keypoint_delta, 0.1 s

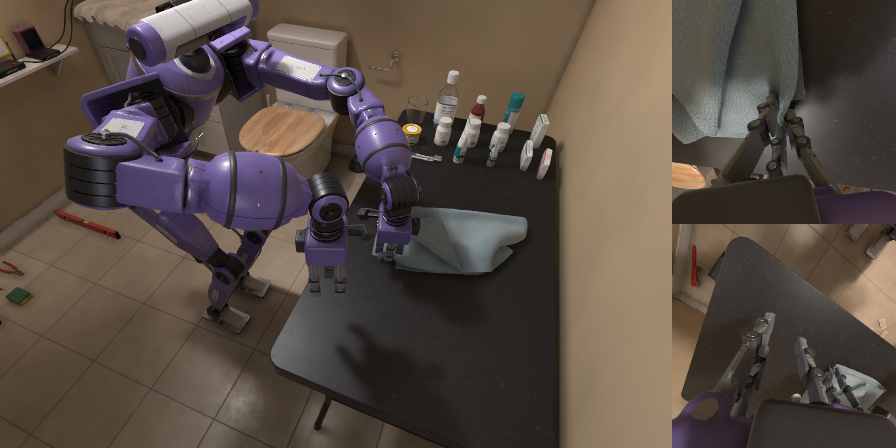R -18 692 487, 0 100 0, 4 0 100, 38. L 145 806 660, 1 99 13, -12 13 -98, 8. Camera 833, 0 72 69, 100 0 0

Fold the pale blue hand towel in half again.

R500500500500500500500500500 L505481504497501496499499504
